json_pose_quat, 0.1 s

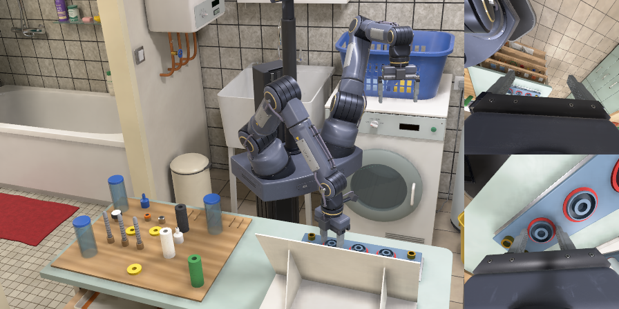R 475 -177 43, 0 0 -100, 99 16 0, 58. L 248 281 353, 16 -11 -98, 56 83 0, 110. Base. Camera 1595 -1024 1125, -80 37 -47, 46 89 -8
{"right": {"position": [0.475, -0.177, 0.043], "rotation": [0.001, -0.649, -0.760, -0.001], "gripper": 0.058}, "left": {"position": [0.248, 0.281, 0.353], "rotation": [0.096, 0.293, 0.951, -0.030], "gripper": 0.110}, "base": [0.000, 0.000, 0.000]}

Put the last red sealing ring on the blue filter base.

{"right": {"position": [0.475, -0.177, 0.041], "gripper": 0.076}, "left": {"rotation": [0.096, 0.293, 0.951, -0.029]}}
